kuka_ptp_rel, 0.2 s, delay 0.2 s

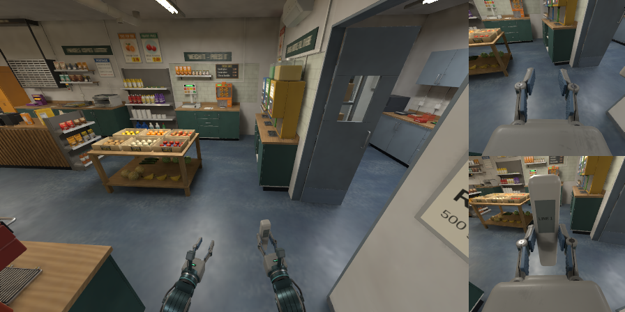R joints 6 6 -18 138 -10 -52 13, 503 -129 242, 99 17 0, 17 -99 0, 39. L joints 4 8 -17 138 -2 -55 7, 495 122 211, 97 -24 -10, -25 -97 -6, 44. Torso joints 411. Base. Head 0 28. Camera 86 0 862, 88 0 -48, 0 -100 0

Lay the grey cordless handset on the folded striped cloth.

R: GRIP(29.5)
SET_base({forward 56.0, left 0.0, turn_left 0.26})
